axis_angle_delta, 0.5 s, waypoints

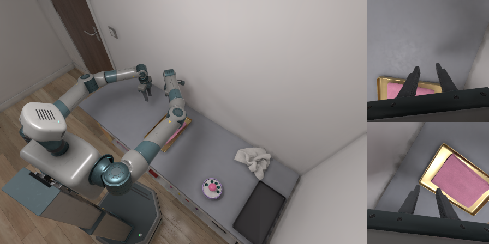R 777 -73 163, 0 -1 -100, -97 -25 0, 46. L 731 110 162, 0 0 -100, 99 13 0, 46. Base. Camera -21 -591 1283, 49 26 -83, 45 -89 -1

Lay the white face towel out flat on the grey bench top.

right position: -0.1 -0.5 0.0; rotation: 1.00 -0.04 -0.05 0.5
left position: -0.1 -0.6 0.1; rotation: 0.99 -0.14 -0.03 0.5
base: -2.7 -12.5 -7.9
